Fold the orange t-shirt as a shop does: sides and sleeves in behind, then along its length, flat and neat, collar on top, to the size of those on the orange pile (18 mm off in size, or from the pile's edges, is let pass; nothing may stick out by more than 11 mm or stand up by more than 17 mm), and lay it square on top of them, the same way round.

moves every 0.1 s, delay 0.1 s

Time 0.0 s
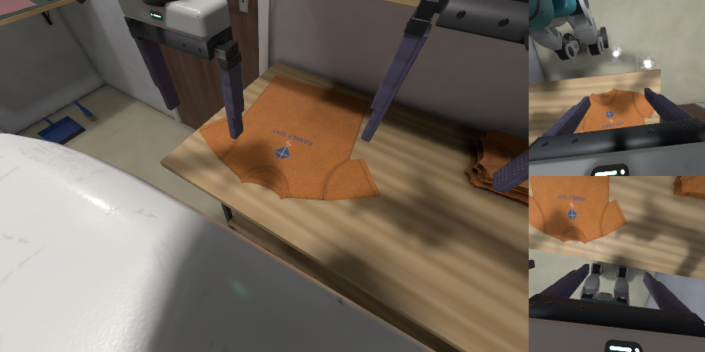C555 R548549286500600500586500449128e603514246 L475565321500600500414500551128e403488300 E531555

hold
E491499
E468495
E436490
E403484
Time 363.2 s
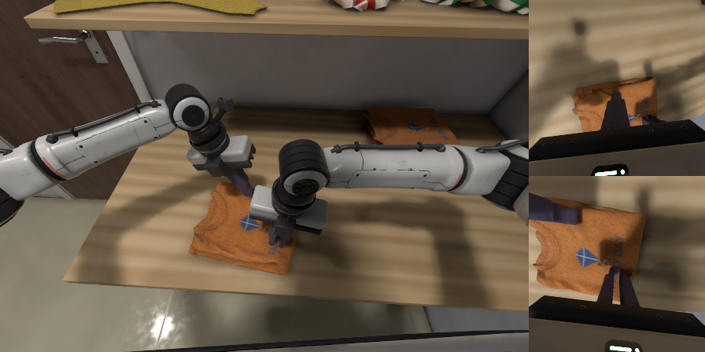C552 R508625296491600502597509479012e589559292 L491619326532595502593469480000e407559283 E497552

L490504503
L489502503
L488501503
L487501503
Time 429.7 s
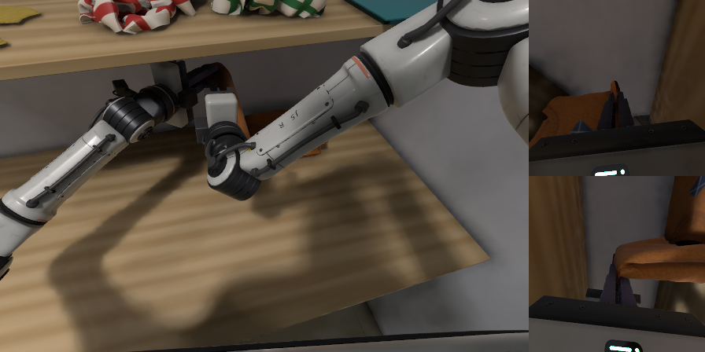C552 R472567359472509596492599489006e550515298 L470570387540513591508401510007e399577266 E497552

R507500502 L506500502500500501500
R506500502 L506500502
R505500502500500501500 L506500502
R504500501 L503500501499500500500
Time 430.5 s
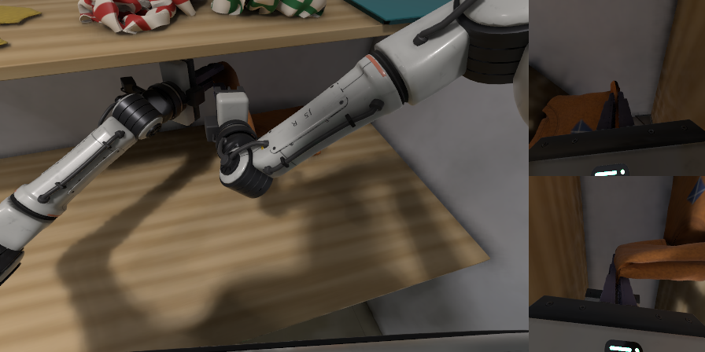C552 R476568360472508596491599489006e553515299 L473570388540514591510401511007e401577268 E497552

hold
hold
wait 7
R503500501500500502500 L503502501500500501500
R506501503499500503500 L506503502499500503500
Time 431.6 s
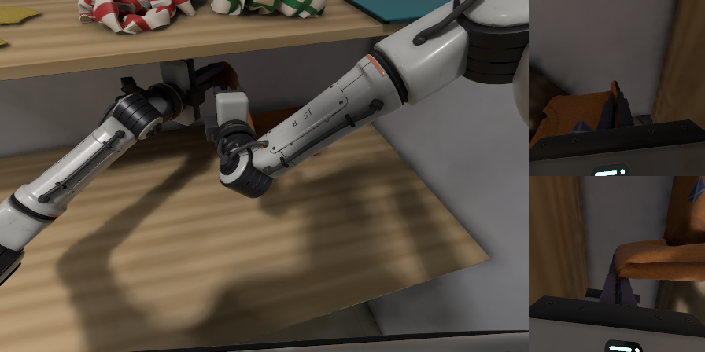C552 R476568360472508596491599489006e553515299 L473570388540514591509401511007e401577268 E497552

R509503503499500504500 L509504503499500505500
R509504503499500505500 L509504503499501505500
R510505503498500506500 L510505503498501505500
R510504503498500506500 L510505503498500506500
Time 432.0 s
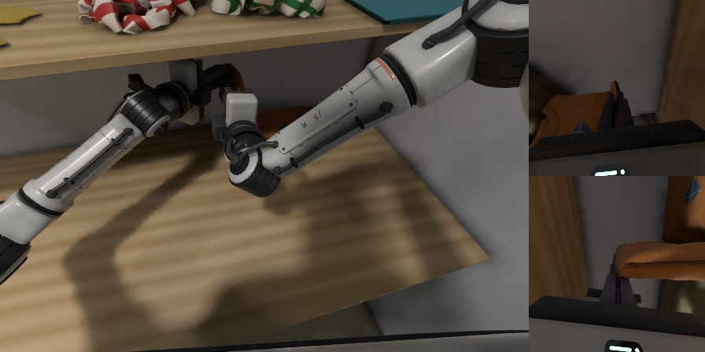C552 R479569362472507596484598488006e557516299 L476572389539517590516402512007e403576271 E497552

R511504503498501506500 L511506503498500507500
R512506504498501506500 L511506503498500507500
R512506504498500507500 L511506503498500507500
R512506504498500507500e517510501 L512507504498500507500
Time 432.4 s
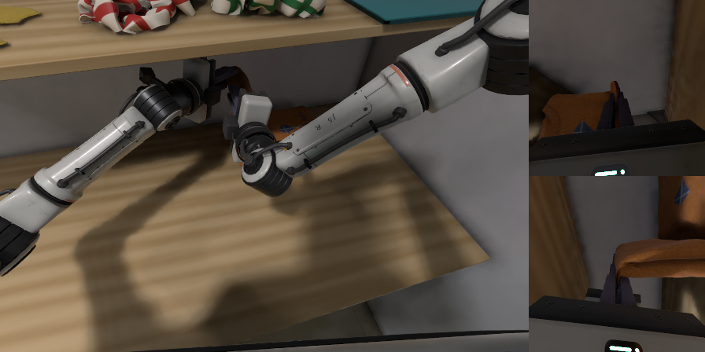C552 R484571363472508596475596485006e562518300 L481574390537524590525404515007e407574275 E497552

R513506504498500508500e521516501 L512507504497501507500
R513507504498501508500e520515501 L512508504497501507500
R513506504498501508500e518511500 L512508503498500508500
R513506504498500508500 L512509503498500508500
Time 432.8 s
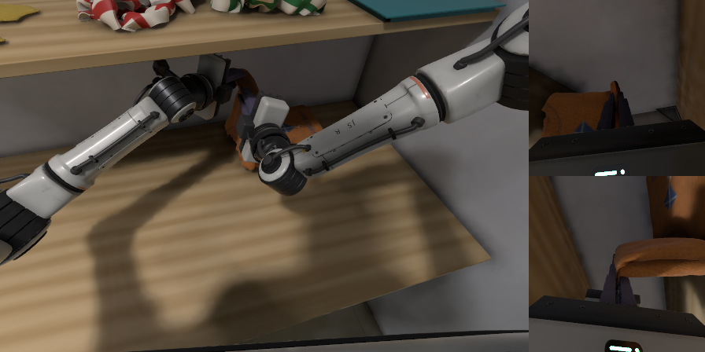C552 R490573365471508595464592482006e570524300 L486577392535531588535408518007e411570279 E497552

R513508504498500508500 L512509504497500508500
R513508504498500508500 L512508504497500508500
R512508504498500507500 L511509503498500508500
R512507504498500507500 L510508503498500508500
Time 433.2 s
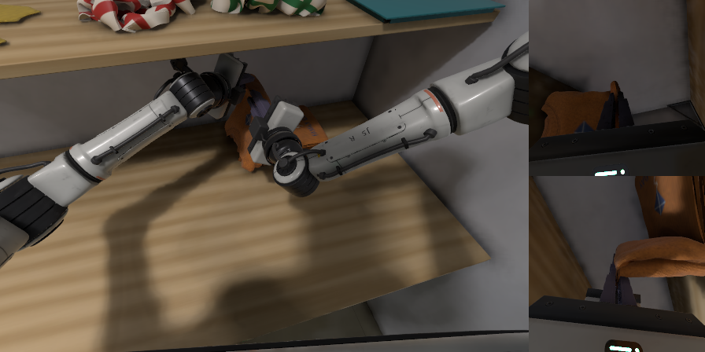C552 R495576367471507595453586479006e576528300 L492581394531538587546414521007e417568283 E497552

R512506504498501508500 L511508503498501508500
R511507503498501508500 L510507503498501507500
R510507503498500507500 L509508503498500507500
R510506503498500506500 L509507503498500507500
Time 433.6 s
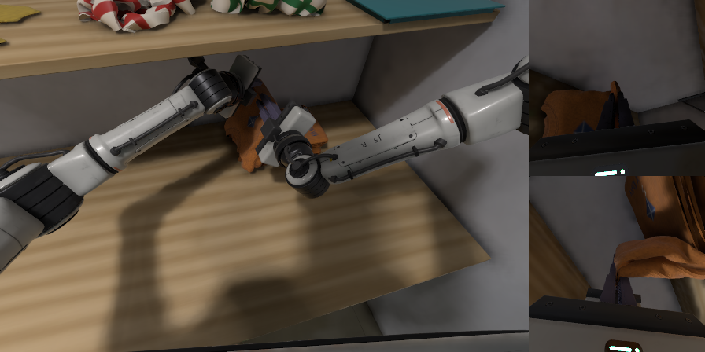C552 R500579368471507595444579477006e581532299 L496584395527544586556420523007e423565287 E497552

R510506503498500506500 L509506502498500507500
R509506503498500506500 L508506502498500506500
R508505502498500506500 L507505502498500506500
R507505502499500506500 L506505502498500505500
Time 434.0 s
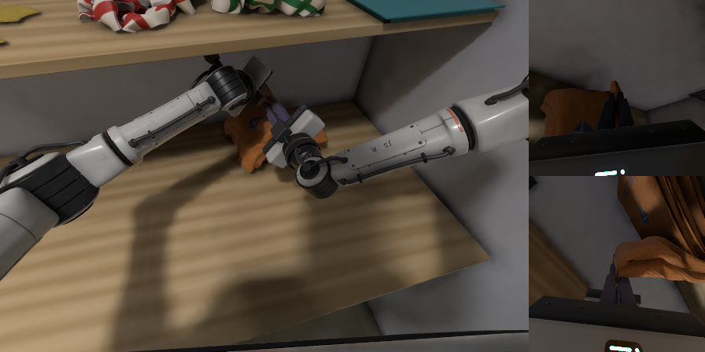C552 R504582370470507595437573475006e586534298 L500587396523549584564427525007e429562289 E497552

R506505502499500505500 L506505502499500505500
R506504502499500504500 L505505502499500504500
R504502501
L501500500500500501500
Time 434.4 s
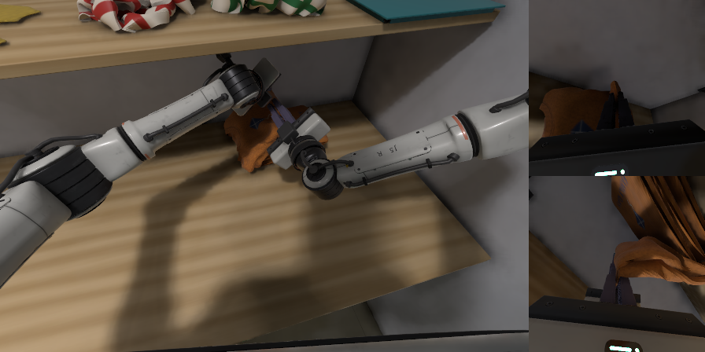C552 R507584370469506595431568473006e589537297 L503590397519552583569432526007e434560290 E497552

hold
hold
hold
hold
R498499499500500499500 L498499499500500498500
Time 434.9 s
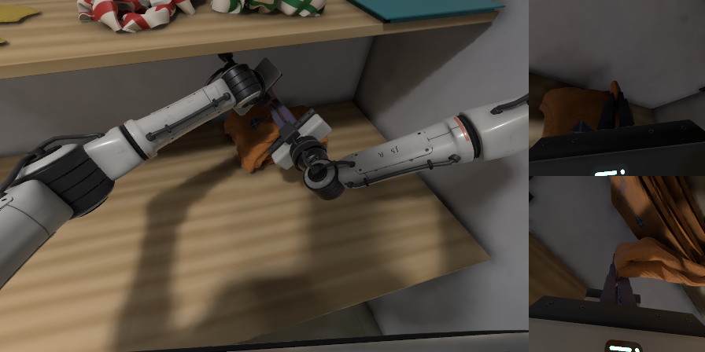C552 R508584371469506595431567473006e589537296 L503590397519552583569433526007e435560291 E497552

R496498499501500497500 L496498498501500496500
R494497498501500495500 L494497498501500495500
R494497498501500494500 L494497499501500495500
R494497498502500494500e497501501 L495496499502500494500
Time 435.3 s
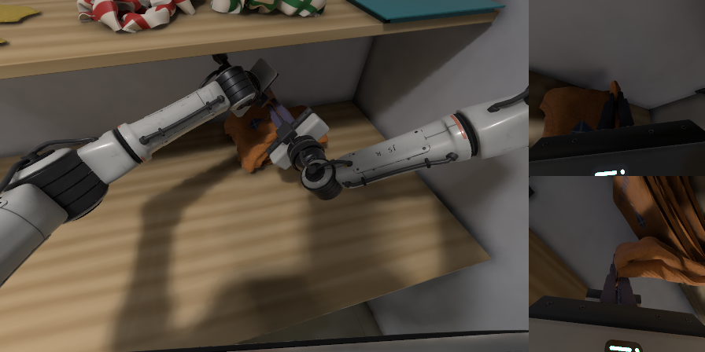C552 R506583370470506595434571474006e588536297 L501589396521550584566429526007e432562290 E497552

R494496498502500494500e499506500 L494496499502499494500
R494496498502500494500e497501501 L494495498502499494500
R494496498502500493500 L494494498502500493500
R493495498502499493500 L494495499502500493500
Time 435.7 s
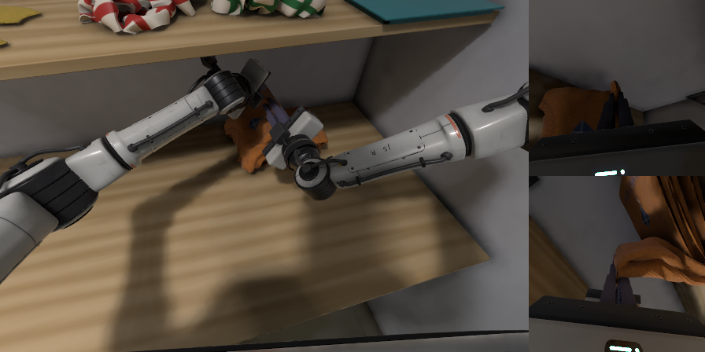C552 R503582369470507595441577476006e586537298 L499587396525546586559423524007e427565288 E497552

R493495498502499493500 L494495499502499493500
R494495498502500493500 L496494498503500492500
R494495498502500492500 L495494499503500492500
R494494498503499492500 L495492499503500492500
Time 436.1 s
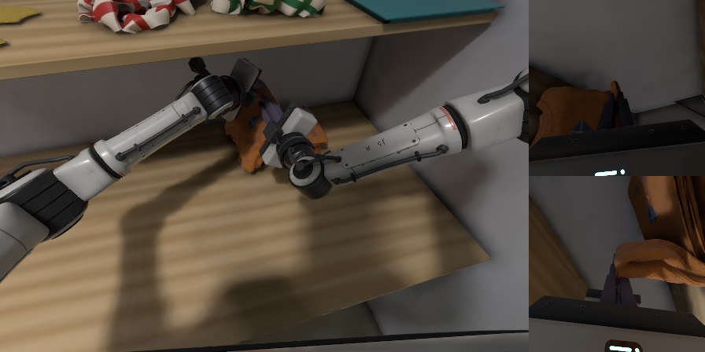C552 R501580368470507595450584478006e583534299 L496585395529540587550416522007e422568285 E497552

R495493499503499492500 L495492499502499492500
R495493499502500491500 L496492499503499491500
R495493499503500491500 L497492499503500491500
R495492499503500490500 L496490500503500490500
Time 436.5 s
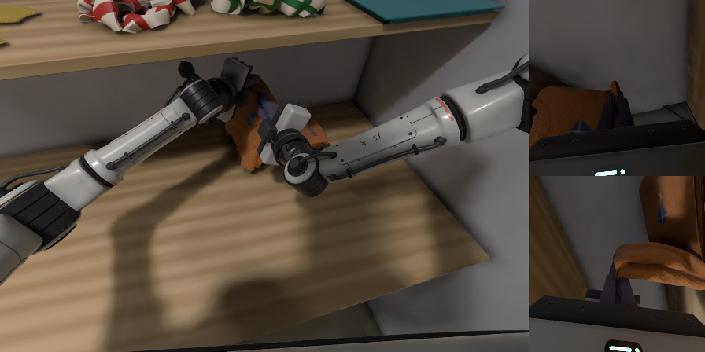C552 R498577368470507595461590481006e580530299 L495581395533532589538409518007e419571282 E497552

R496491499503500490500 L496488500503499489500
R496489499503499489500 L496488499504499489500
R496489499503499489500 L497487499504500489500
R496488499503500489500 L497487500504500489500
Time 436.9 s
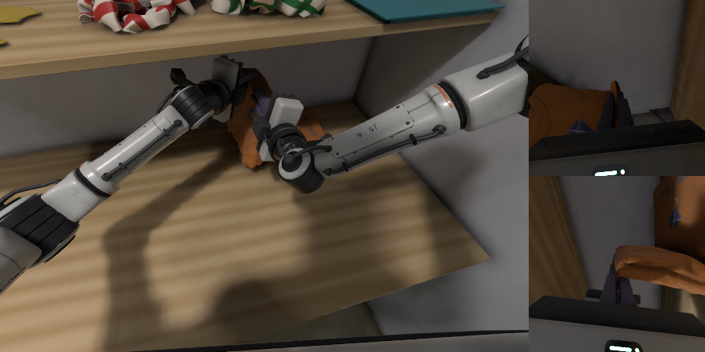C552 R496573367471507595476596486006e577525299 L493577394537523590524404514007e418575279 E497552

R497489499503500490500 L497487500503499490500
R497490500503499491500 L498489500503499491500
R498491500502500492500 L499489500503500492500
R499493500502500494500 L499492500502500493500
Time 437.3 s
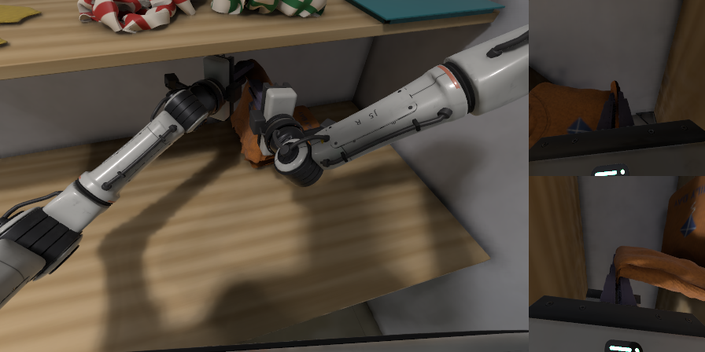C552 R495569367471507595491599490006e575519299 L492571394539512591509401510007e418579276 E497552

R499495500502500496500 L499493500502499495500
R499497500501500497500
R500498500 L501499500500500499500
R502500501 L502499501
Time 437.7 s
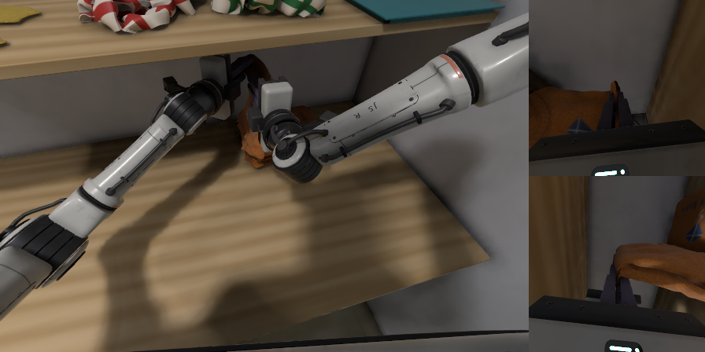C552 R494566367472507596498600492006e573516299 L491569394539508592502400508007e420582275 E497552

R505501501500500501500 L504500502500500500500
R507501502499500502500 L506500502500500501500
R507501502 L507501502500500502500
R508500502500500502500 L508502502499500502500
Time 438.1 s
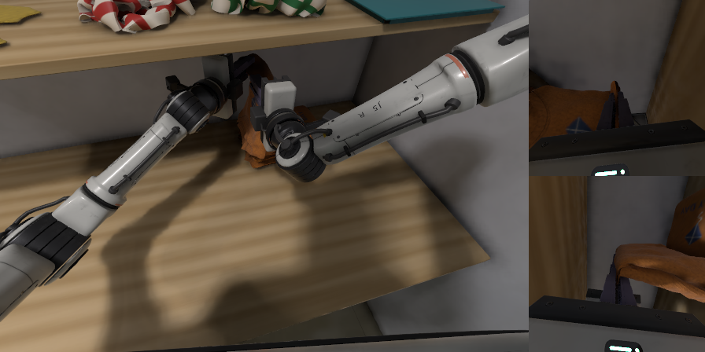C552 R496567368471507596497600492006e575516298 L493569395539508592502400508007e421581276 E497552

R508501502500500502500 L508502502499500503500
R509503503499500503500 L509502503499500503500
R509503503499500503500e513507499 L509503503499500503500
R510503503499500504500e517509498 L509503503499500503500
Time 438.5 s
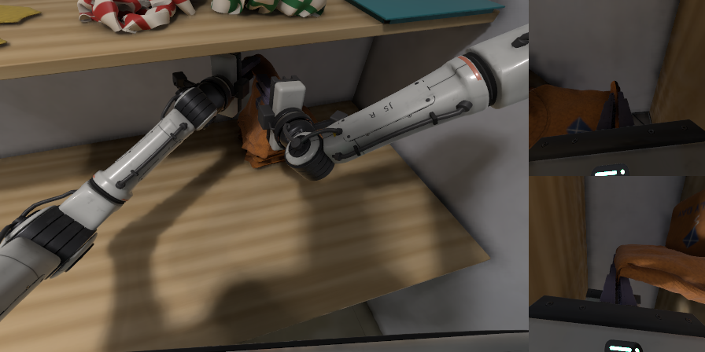C552 R500567369471507596493599491006e579517298 L497569396539511591507401509007e423580278 E497552

R510503503499500504500e514512498 L509503503499500504500
R509503503499500504500 L508504502499500504500
R507503502499500504500 L507503502499500504500
R504502501 L504503501
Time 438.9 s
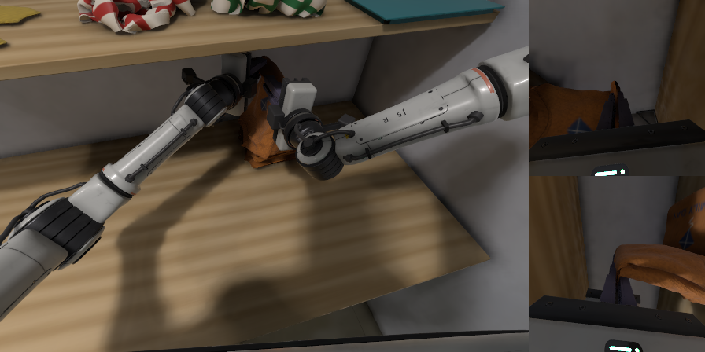C552 R504568370471507595487599489006e585521297 L500571397538515591512401511007e426578280 E497552

hold
L500500500
hold
hold
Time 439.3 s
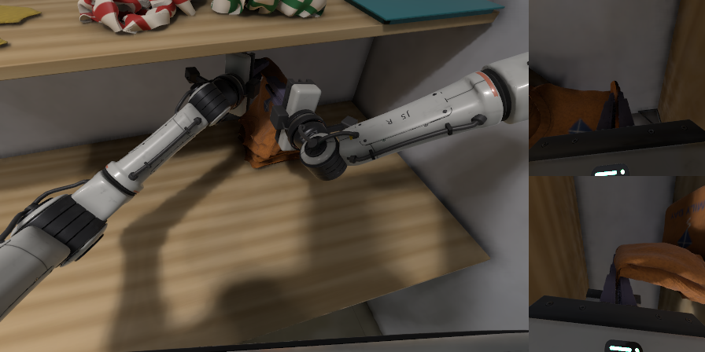C552 R505569370471507595485598489006e586522297 L501572398538516591515402511007e427577281 E497552

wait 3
R497497499500499498500 L497497499500500498500
R494495498501499496500 L494494499501500496500
R493494498502499495500 L493493498502499495500
R492495498502500495500 L492494498502499495500
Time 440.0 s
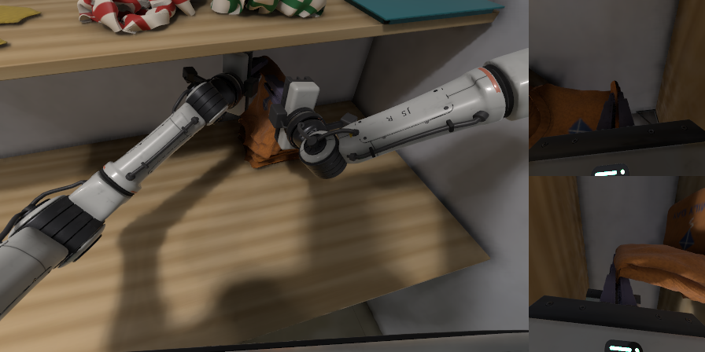C552 R504568370470507595488599489006e585521297 L500570397538515591512401511007e426577280 E497552

R491495497501500495500 L491494498502500495500
R490495497501500495500 L490494498502500495500
R490495497502500495500 L490494497501500495500
R490495497502500495500 L489495496501500495500
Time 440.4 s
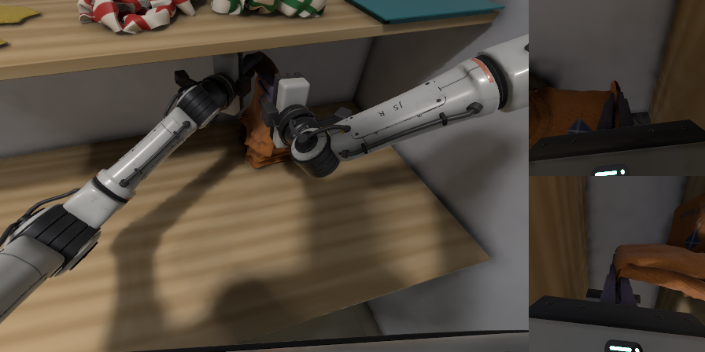C552 R500566369470507595496600491006e581518297 L496568396539509592504400508007e424580278 E497552

R488496496501500496500 L488495496502500496500
R486497496 L488496496501500497500
R485498496500500499500 L486498496
R485499495 L484499496
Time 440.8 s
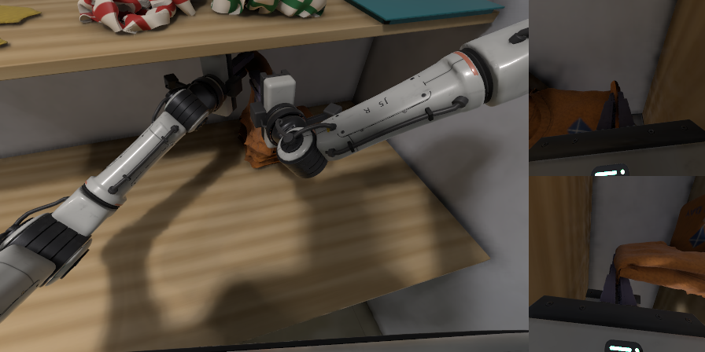C552 R494564367471507595501600493006e576517298 L491566395539506592499400507007e420582275 E497552

R483500494500500499500 L482500495
R480500494 L481499494
R478500493 L479499493
R477500492 L478500493
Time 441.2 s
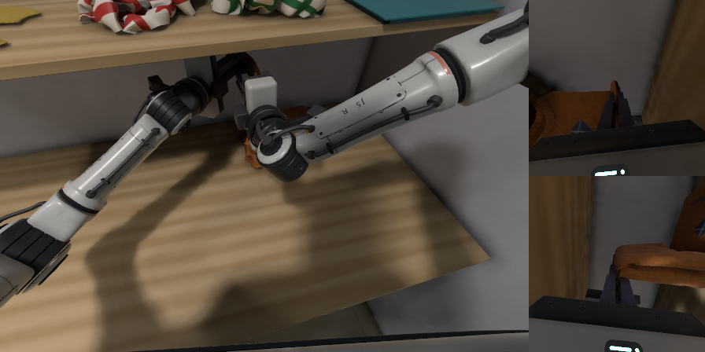C552 R487564365471507595502600493006e569517299 L484566392539506592499400507007e413581273 E497552

R477499492 L477500493
R477499493 L477500493
R478500493 L478499493
R479500493 L479499494
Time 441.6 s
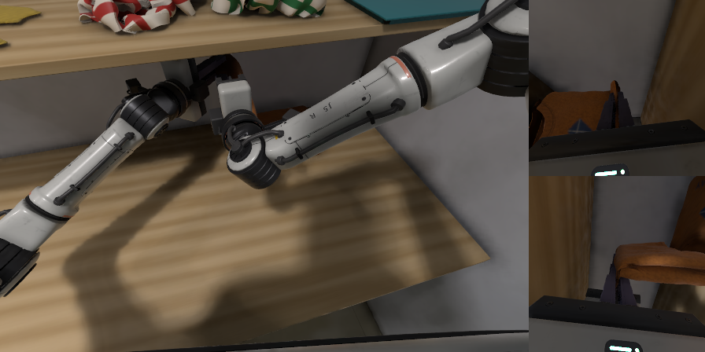C552 R477564362471507595502600493006e560519300 L474566389539506592498400507007e404580268 E497552

R481500494 L481500494
R483501495 L483501495
R485502495500500501500 L484502495
R485503495 L485504495500500501500
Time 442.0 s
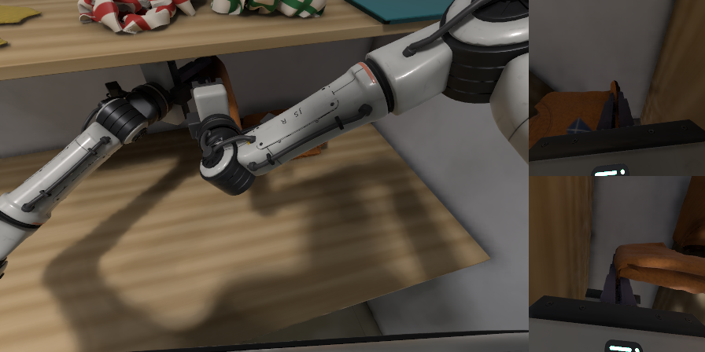C552 R468564359471507595502600493006e553521300 L465566386539506592499400507007e397578264 E497552

R488504496500500502500 L488505496500500502500
R492505497499500502500 L492505498499500502500
R497506499499500503500 L498506500499500503500
R502506500499500504500 L502506501499501503500
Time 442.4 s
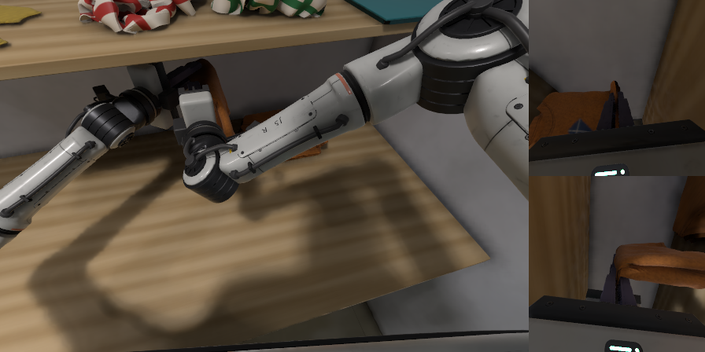C552 R463565358471507595499600492006e548523300 L460568385539507592501400508007e392576261 E497552

R506506502499500504500 L505507502499501504500
R508505503499500504500 L507506502499500504500
R509504503499500503500 L510504502499500504500
R511503503499500503500 L511503503499500504500
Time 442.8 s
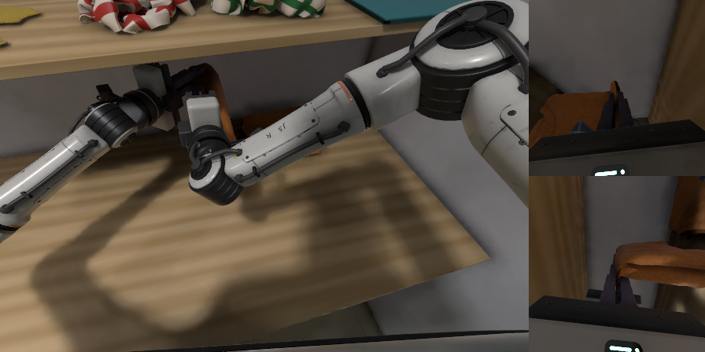C552 R465568358471507595493599491006e550526300 L462571385539511591507401509007e393574263 E497552

R513502504499500503500 L513502504499500503500
R515502505499500503500 L515502505499500502500
R516501505499500503500 L516501505499500502500
R517501505 L517502505499500502500
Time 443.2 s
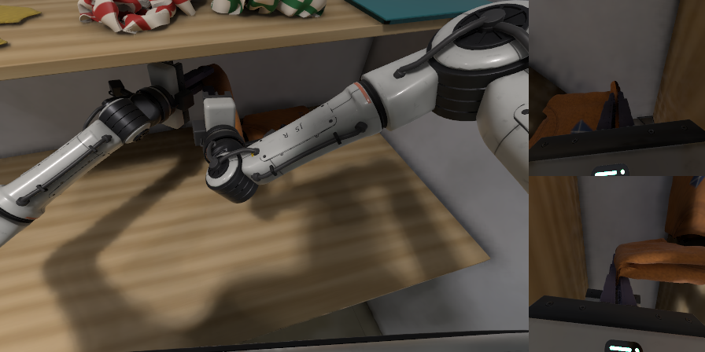C552 R470569360470507595488599489006e555526301 L467571387539514591512401511007e396574267 E497552

R516500505500501502500 L516501505499500502500
R515500505500501502500 L515501505499500502500
R515501505499500502500 L514501504500500502500
R515501504 L514501504500500502500
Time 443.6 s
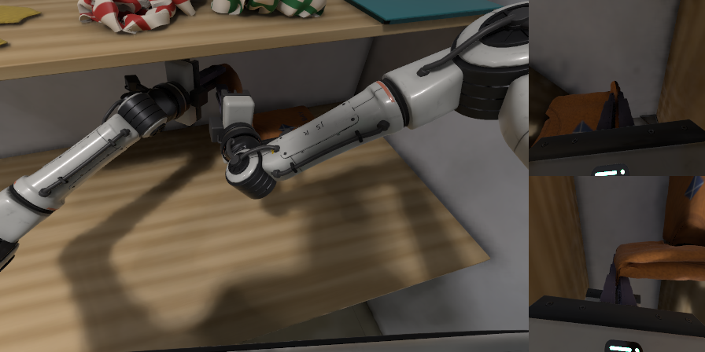C552 R478569362471506595485598489006e562526301 L475572389538517591515402512007e401574271 E497552

R515501504500500501500 L515501504
R514500505500500502500 L514500505499500501500
R513500504499500502500 L513501504499500502500
R513501504 L513501504
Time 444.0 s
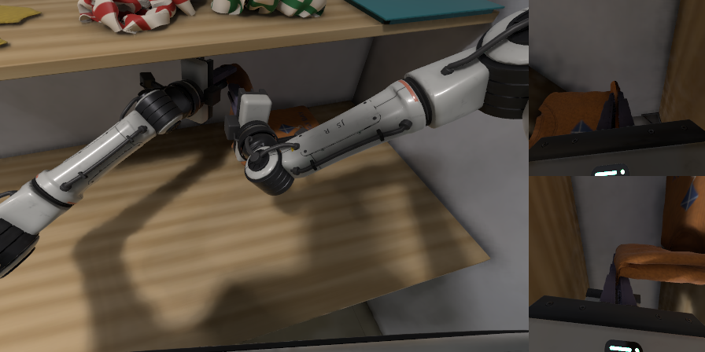C552 R484570364470506595482598488006e568526301 L481573391538518591517402513007e407574275 E497552

R512501504500500502500 L512501503500500502500
R511501504500500502500 L511501503499500502500
R511502503499500502500 L510502503499500502500
R510502503499500502500 L510503503500500502500
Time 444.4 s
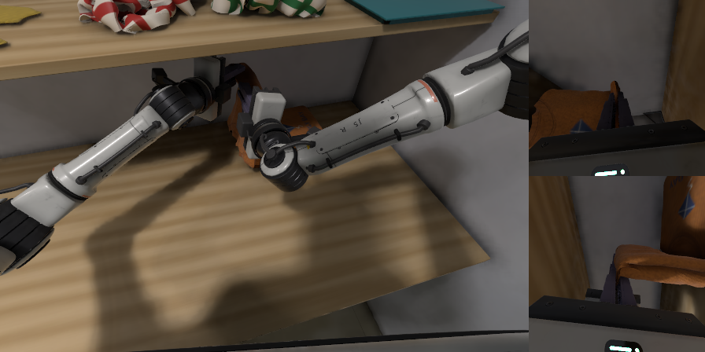C552 R489570366470506595480597487006e573526300 L486573393537520591520403513007e411573277 E497552

R510502503499500503500 L509502503500500503500
R509502503 L509502503499500503500
R508502503500501502500 L508503503499500502500
R507503502499500503500 L507504502499500502500
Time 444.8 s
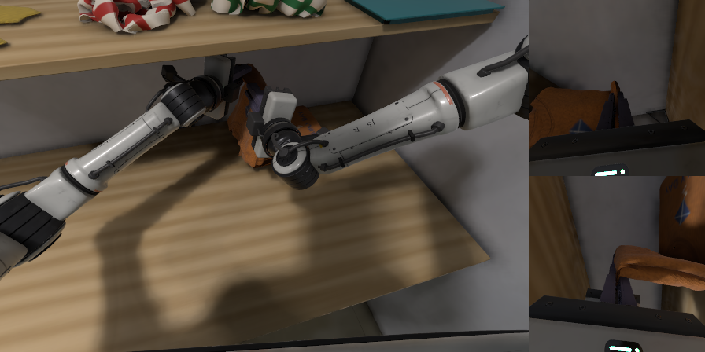C552 R494571367470507595476596486006e578526299 L490574394536522590524404514007e415572280 E497552

R507503502499500503500 L507503502499500502500
R508503502499500502500 L507502502499500503500
R507503502500500502500 L506502502
R506502502500500502500 L506503502500500502500
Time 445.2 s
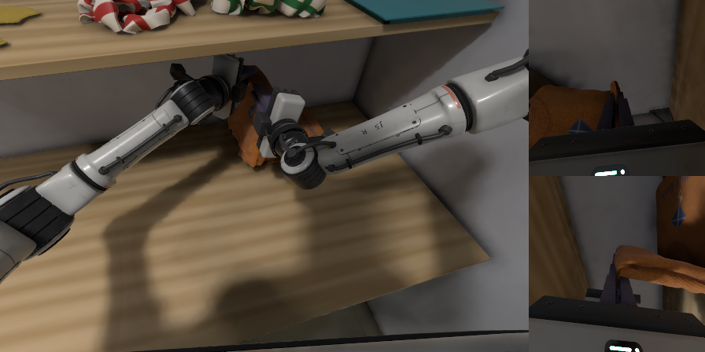C552 R497572368470507595473595485006e581527299 L493576395536525590528405515007e417571281 E497552

hold
R501500500
hold
hold
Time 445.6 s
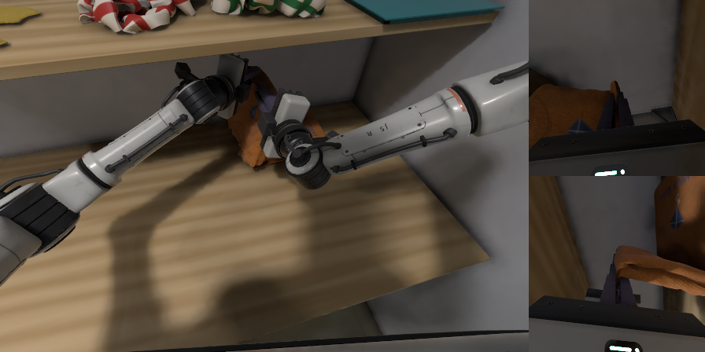C552 R499573369470506595471594485006e582528299 L495576396535526590529406515007e419571282 E497552

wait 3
R504501501499500502500 L504501501499500501500
R508503503499501503500 L508503502499501502500
R511504504499501503500 L511503503499501503500
R512504504499500503500 L511503504499500503500
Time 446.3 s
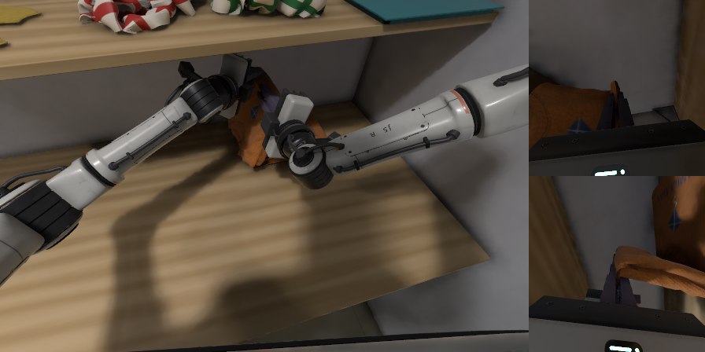C552 R501574369470506595468593484006e583529298 L497577396535527589531406516007e420571283 E497552

R513504503499500503500 L512504504499500504500
R513504504499500504500 L513505504499500504500
R513505504499500504500e511502496 L513505504499500504500
R514505504499500504500e510503496 L513506504499500504500
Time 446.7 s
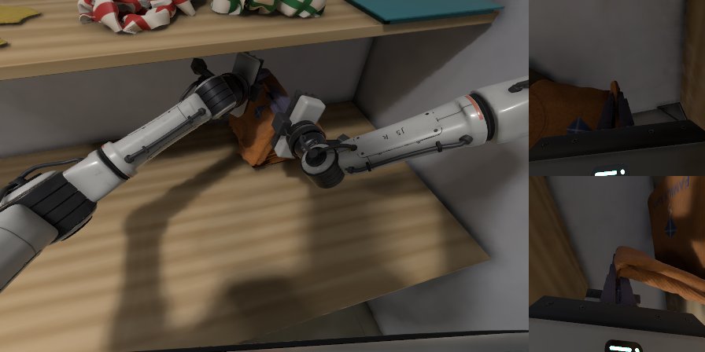C552 R506575371470506595463591482006e588530297 L503579398534530589536408518007e426568286 E497552

R512505504499500505500e511504496 L512506503499500505500
R512506504499500505500e508503497 L511505503499500505500
R511506503499500505500e507506497 L510507503499500505500
R511506503498500505500 L510508503498500505500
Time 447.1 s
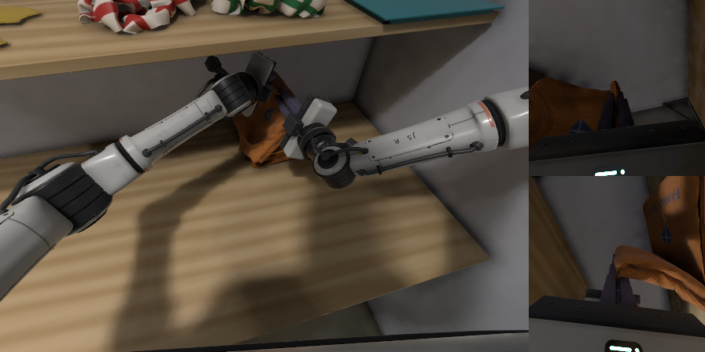C552 R512578373469505595457588481006e592532295 L508582400532534589542411519007e432567288 E497552

R511506503498500505500 L510506503498500506500
R510506503499501505500 L509505503499500506500
R508506503499501505500 L507507502498500505500
R507506502498500505500 L506507502498500505500
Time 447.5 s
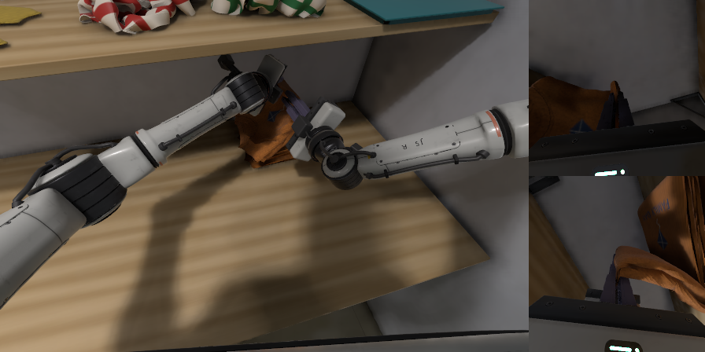C552 R516581374470505595450584479006e596534293 L512585401529539588550416521007e438564289 E497552

R507505502498500505500 L506506502499500505500
R506505502499500505500 L505506501499500504500
R504505502499500504500 L504505501498500504500
R503504501499500504500 L503504501498500504500
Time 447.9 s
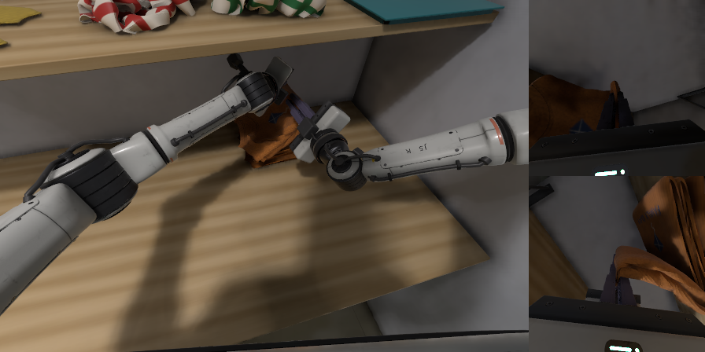C552 R519583375469505595445580477006e599537292 L514588402526542587555420523007e443562290 E497552

L502502500
R501501500 L501501500
hold
hold
hold
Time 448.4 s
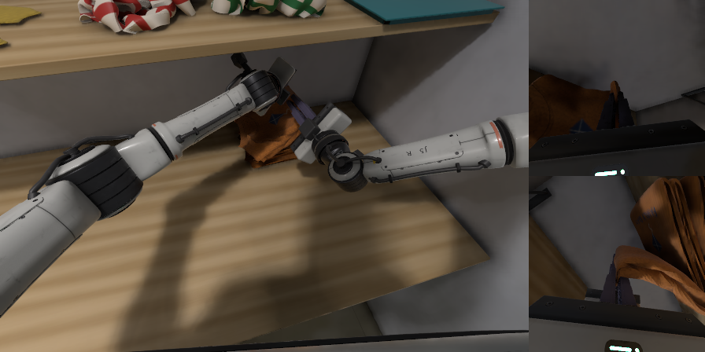C552 R519584375469505595442578477006e599538292 L515588402525544586557422524007e445561291 E497552

hold
L499500500
R498500500 L497500500 B499500499
R497500500 L496500500 B499500496
R496499500500499500500 L496500500 B500500493
R495500501 L495500501500499500500 B500500490
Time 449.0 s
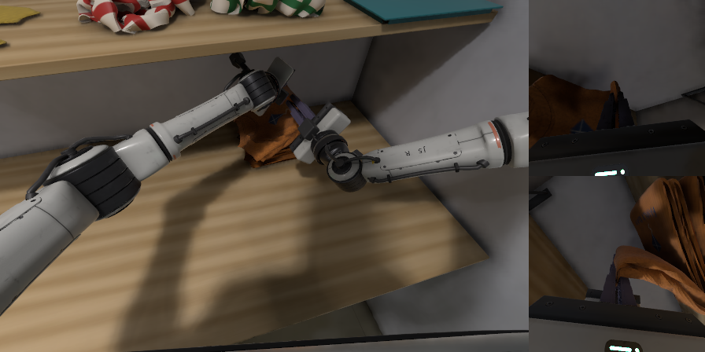C552 R519584375469505595442578477006e599538292 L514589402525544586557422524007e444561291 E497552

R492500501500498500500 L491500501500498500500 B500500487
R489500500 L487500500500498501500 B500500484
R486500501500498500500 L484500501500498501500 B500500482
R483501502499497500500 L481500501500497500500 B500500481
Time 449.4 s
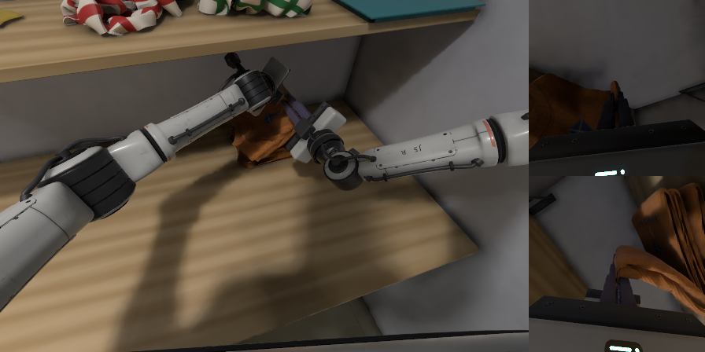C552 R515584376467505594443579476006e597538293 L510588402523544587557422525007e442561290 E497552

R481500501499496500500 L477500500500496500500 B500500480
R479499501500496500500 L475500500500496500500 B500500478
R477500500500496501500 L474501500500496500500 B500500478
R477500500500496501500e485501506 L473500499500496500500 B500500478
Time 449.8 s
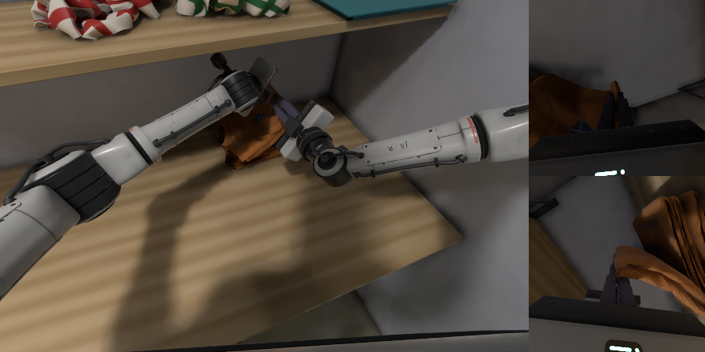C552 R507584376462506592445579472006e593539295 L500588402518544588555422528007e435563290 E497552

R476500500500496500500e485497506 L471500499500496500500 B500500478
R475499499500496500500 L471500499500496500500 B500500478
R476500499500496500500 L472500498500496500500 B500500480
R477500499500496500500 L473500497500496501500 B500500482
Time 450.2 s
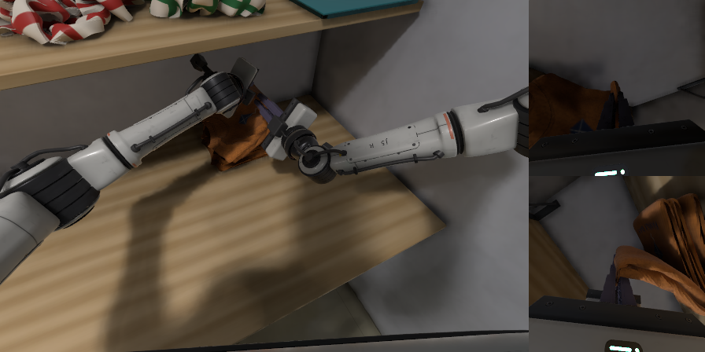C552 R496584376456505590446578469006e586539297 L488588402513544589553421531007e427564288 E497552

R477500498500496500500 L474500497500496501500 B500500484
R479500498500496500500 L476500498500496500500 B500500486
R482500498500496500500 L479500498500497500500 B500500489
R485500498500497500500 L482500498500497500500 B500500491
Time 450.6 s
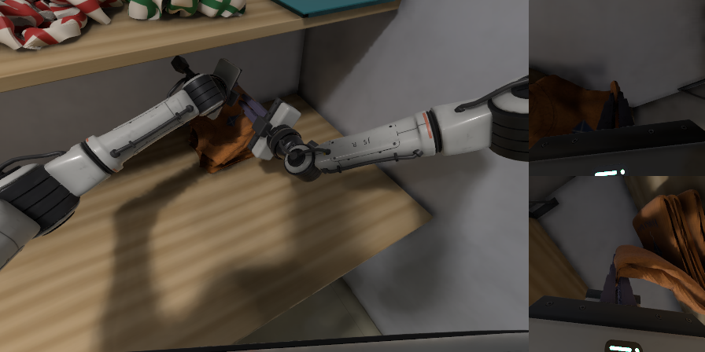C552 R486584376451505587448578466006e580540299 L477588401507544590552421534007e420565286 E497552

R487500498500498500500 L485500498 B500500494
R489500498 L489500498500498500500
R491500499500499500500 L490500498
R494500499500498500500 L492500498
